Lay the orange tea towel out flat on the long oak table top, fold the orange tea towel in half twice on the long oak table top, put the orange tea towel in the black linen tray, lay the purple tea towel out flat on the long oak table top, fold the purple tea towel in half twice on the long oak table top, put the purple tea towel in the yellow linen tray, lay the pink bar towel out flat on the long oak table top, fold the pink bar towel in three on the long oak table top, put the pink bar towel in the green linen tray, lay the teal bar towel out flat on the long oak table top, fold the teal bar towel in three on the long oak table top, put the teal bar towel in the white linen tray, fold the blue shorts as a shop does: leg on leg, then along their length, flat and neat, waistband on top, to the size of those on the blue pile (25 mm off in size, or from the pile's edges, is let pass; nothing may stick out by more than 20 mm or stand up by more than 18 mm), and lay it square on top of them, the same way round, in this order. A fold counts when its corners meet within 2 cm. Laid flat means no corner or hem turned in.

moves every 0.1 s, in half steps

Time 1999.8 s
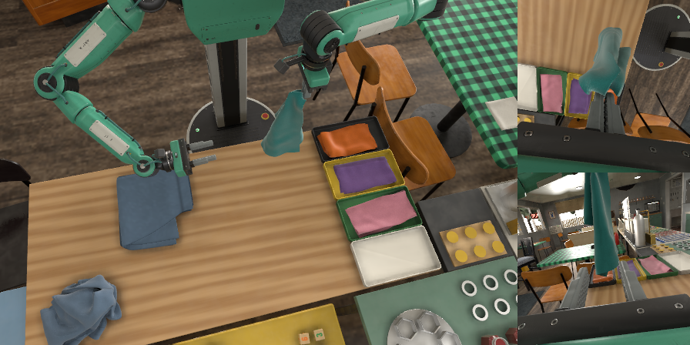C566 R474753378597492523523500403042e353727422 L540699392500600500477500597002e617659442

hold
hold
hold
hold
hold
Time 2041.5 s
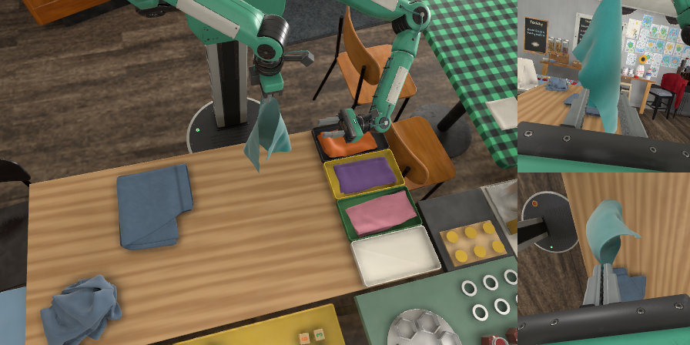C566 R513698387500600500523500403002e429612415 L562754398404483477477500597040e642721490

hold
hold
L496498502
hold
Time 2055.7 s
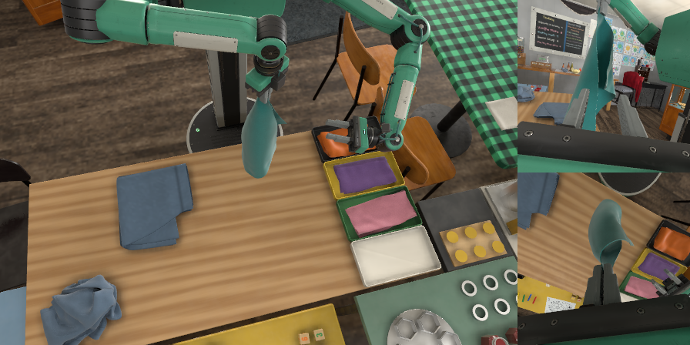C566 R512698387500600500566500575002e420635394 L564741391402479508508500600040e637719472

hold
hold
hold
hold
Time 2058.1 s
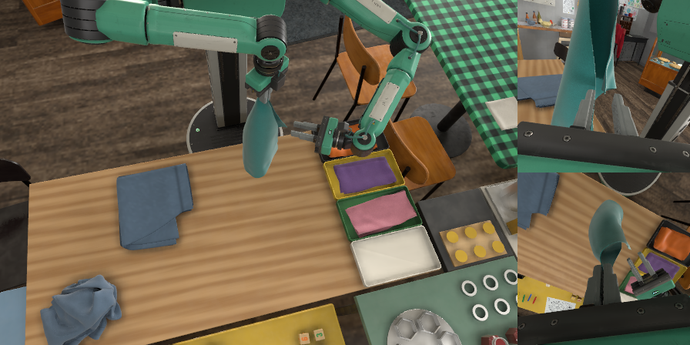C566 R512698387500600500566500575002e420635394 L536741391406514532532500595024e630711454

hold
hold
hold
hold
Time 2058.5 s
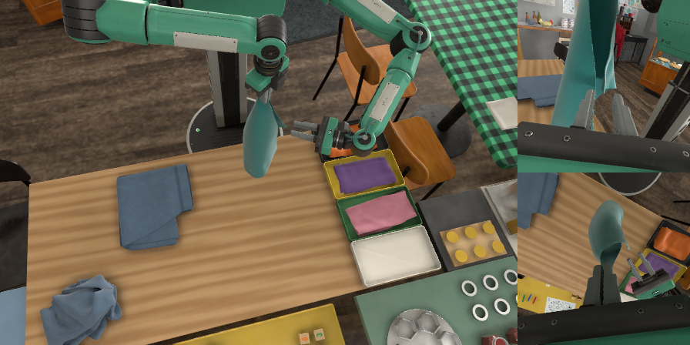C566 R512698387500600500566500575002e420635394 L537741391406514532532500595024e630711454

hold
hold
hold
hold
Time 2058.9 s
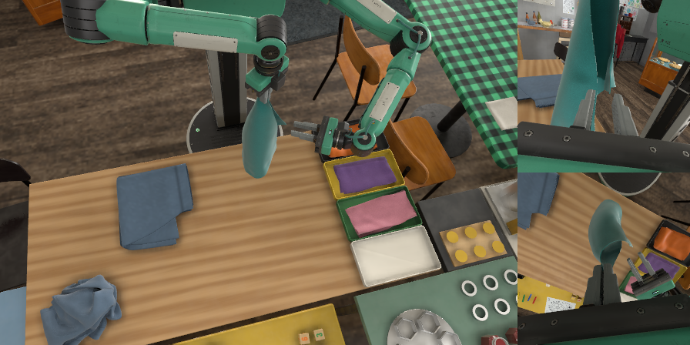C566 R512698387500600500566500575002e420635394 L537741391406514532532500595024e630711454

hold
hold
hold
hold
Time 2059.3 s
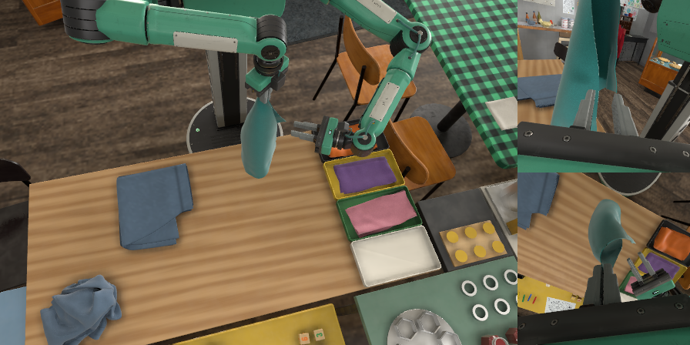C566 R512698387500600500566500575002e420635394 L537741391406514532532500595024e630711454

hold
hold
hold
hold
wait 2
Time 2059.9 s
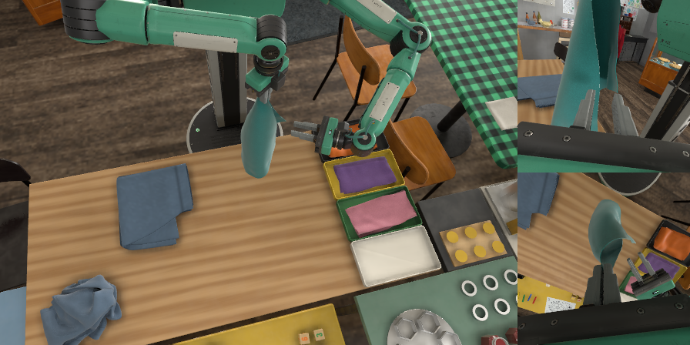C566 R512698387500600500566500575002e420635394 L537741391406514532532500595024e630711454

hold
hold
hold
hold
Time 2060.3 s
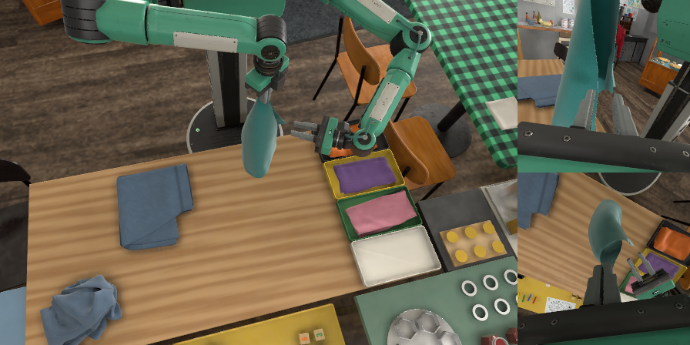C566 R512698387500600500566500575002e420635394 L537741391406514532532500595024e630711454

hold
hold
hold
hold
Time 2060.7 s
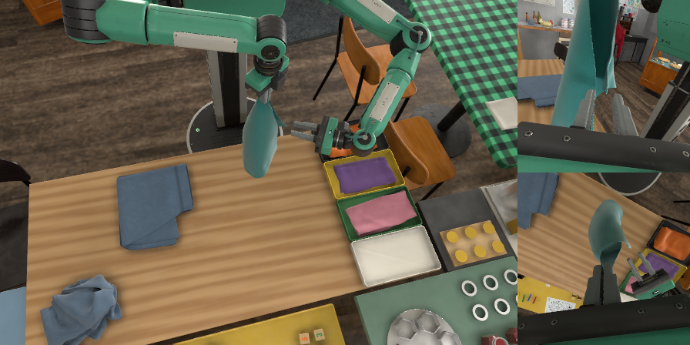C566 R512698387500600500566500575002e420635394 L537741391406514532532500595024e630711454

hold
hold
hold
hold
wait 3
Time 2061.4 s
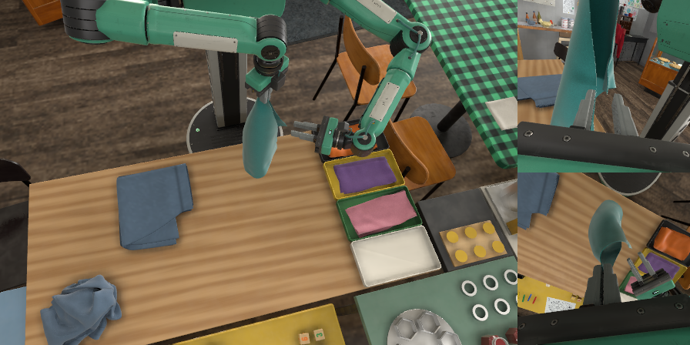C566 R512698387500600500566500575002e420635394 L537741391406514532532500595024e630711454

hold
hold
hold
hold
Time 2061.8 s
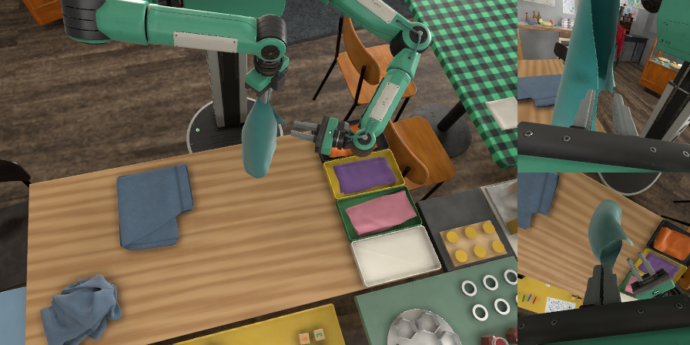C566 R512698387500600500566500575002e420635394 L537741391406514532532500595024e630711454

hold
hold
hold
hold
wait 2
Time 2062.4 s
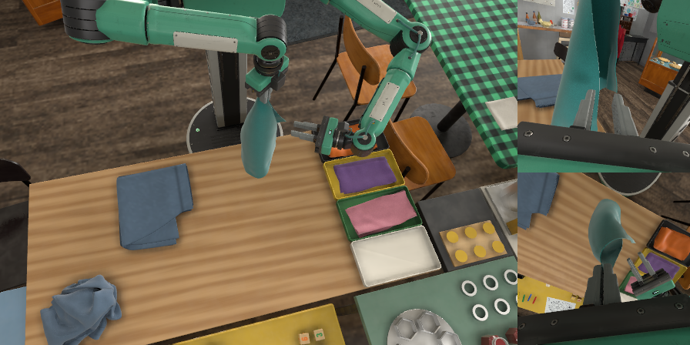C566 R512698387500600500566500575002e420635394 L537741391406514532532500595024e630711454

hold
hold
hold
hold
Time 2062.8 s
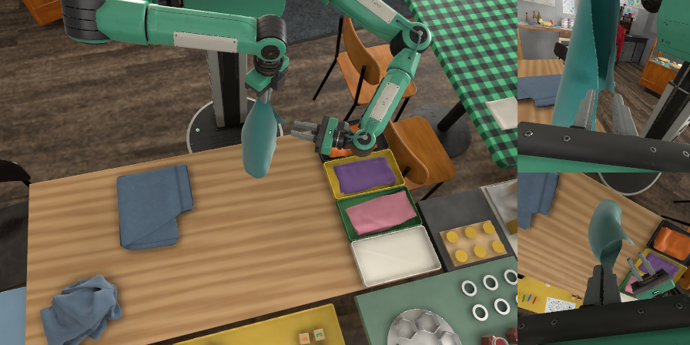C566 R512698387500600500566500575002e420635394 L537741391406514532532500595024e630711454

hold
hold
hold
hold
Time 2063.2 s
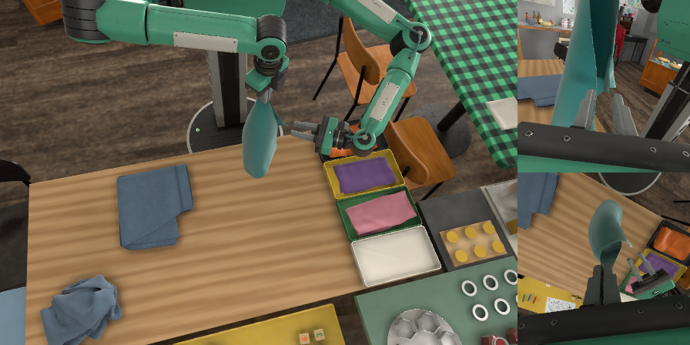C566 R512698387500600500566500575002e420635394 L537741391406514532532500595024e630711454

hold
hold
hold
hold
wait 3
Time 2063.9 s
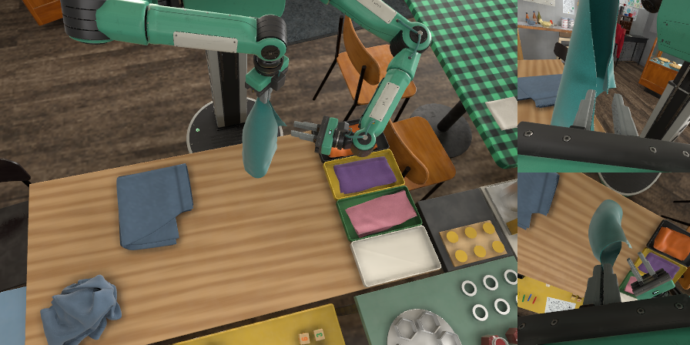C566 R512698387500600500566500575002e420635394 L537741391406514532532500595024e630711454

hold
hold
hold
hold
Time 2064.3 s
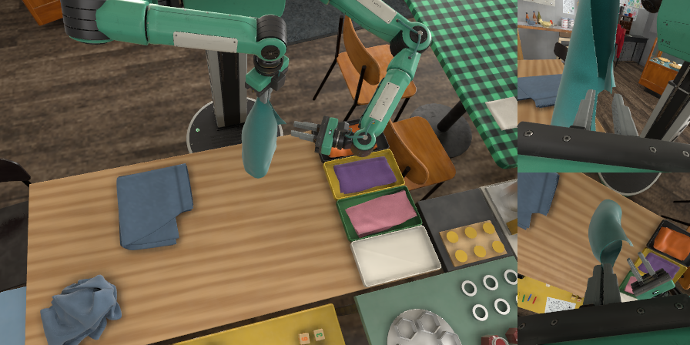C566 R512698387500600500566500575002e420635394 L537741391406514532532500595024e630711454

hold
hold
hold
hold
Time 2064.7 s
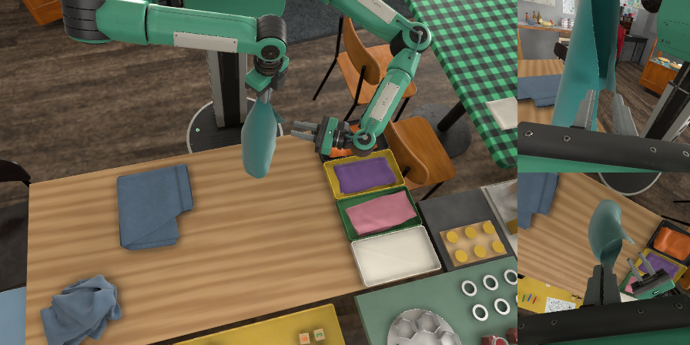C566 R512698387500600500566500575002e420635394 L537741391406514532532500595024e630711454

hold
hold
hold
hold
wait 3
